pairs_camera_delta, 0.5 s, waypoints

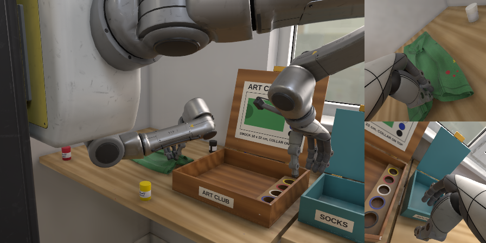R 302 116 781, -3 97 25, 82 -12 56, 56, tips 13 15 134, 25 87 135, 6 87 135, -11 87 132. L -31 131 1211, -7 96 28, 73 24 -63, 0, tips 17 -40 135, 25 -53 135, 6 -53 135, -11 -52 132. Base. Camera 471, 2 -97 -25

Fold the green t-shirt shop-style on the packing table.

R: position x=+0 y=+0 z=+0 grip=-1 thumb thumb_x=+0 thumb_y=+0 thumb_z=+0 index index_x=+0 index_y=+0 index_z=+0 middle middle_x=+0 middle_y=+0 middle_z=+0 ring ring_x=+0 ring_y=+0 ring_z=+0 | L: position x=-6 y=-24 z=+0 rotation rx=+1.0 ry=-0.2 rz=+1.3 grip=+1 thumb thumb_x=+2 thumb_y=-13 thumb_z=-4 index index_x=-2 index_y=+7 index_z=-3 middle middle_x=+0 middle_y=+4 middle_z=-2 ring ring_x=+0 ring_y=-1 ring_z=-1 | base forward=+0 left=+0 turn_left=+0.0
